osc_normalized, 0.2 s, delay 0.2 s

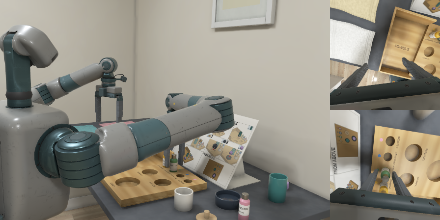R 662 -76 864, 0 0 -100, -92 40 0, 54. L 608 269 994, 0 0 -100, 0 -100 0, 128. Base. Camera -366 -827 1324, 77 61 -18, 62 -78 3

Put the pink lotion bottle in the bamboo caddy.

[0.001, 0.002, 0.086, 0.000, 0.000, 0.000, 0.16, 0.000, 0.000, 0.000, 0.000, 0.000, 0.000, -1.00, 0.000, 0.000, 0.000]
